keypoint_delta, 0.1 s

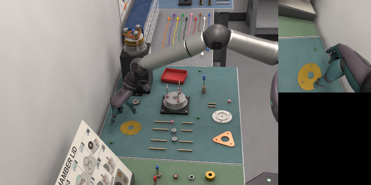R -162 1099 1300, 0 100 -1, -85 0 -53, 70, tips 15 -12 123, 15 104 124, 6 43 75, -10 40 66, -21 39 59. Base. Camera 1180, -5 60 80, 100 8 0

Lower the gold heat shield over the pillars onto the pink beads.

R501500501495500497503500502t500500501i500501500m500500500r500500500l499500499 B500500500
